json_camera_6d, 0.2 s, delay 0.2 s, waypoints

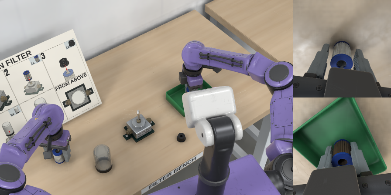R 165 -13 1699, 2 66 75, -24 -73 64, 35. L -295 195 1531, 1 66 75, 98 14 -14, 51. Base. Camera 1300, -2 -66 -75
{"right": {"position": [0.165, -0.013, 1.699], "rotation": [-0.972, 0.191, -0.141, -0.236, -0.727, 0.645], "gripper": 0.035}, "left": {"position": [-0.295, 0.195, 1.531], "rotation": [0.193, -0.739, 0.645, 0.981, 0.136, -0.137], "gripper": 0.051}, "base": [0.000, 0.000, 0.000]}

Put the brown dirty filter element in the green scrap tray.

{"right": {"position": [0.166, -0.012, 1.701], "rotation": [-0.972, 0.191, -0.140, -0.236, -0.726, 0.646], "gripper": 0.049}, "left": {"position": [-0.296, 0.194, 1.533], "rotation": [0.200, -0.736, 0.646, 0.980, 0.138, -0.147], "gripper": 0.044}, "base": [0.000, 0.000, -0.001]}
